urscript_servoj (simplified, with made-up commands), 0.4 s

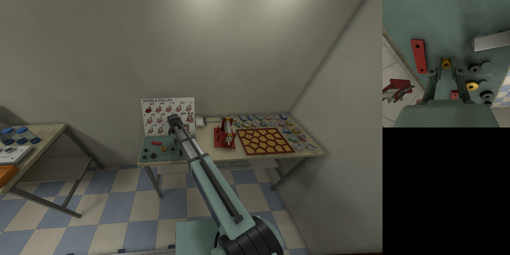R joints -21 86 110 109 0 -86 -59, 684 239 16, 0 0 -100, -98 18 0, 20. Torso joints 605. Base. Camera 37 165 791, 72 -5 -69, -6 -100 0
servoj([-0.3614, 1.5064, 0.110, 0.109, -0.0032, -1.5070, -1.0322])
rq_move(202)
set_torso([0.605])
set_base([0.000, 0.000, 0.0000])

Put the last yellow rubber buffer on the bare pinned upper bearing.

servoj([-0.3615, 1.5428, 0.110, 0.108, -0.0032, -1.5434, -1.0323])
rq_move(227)
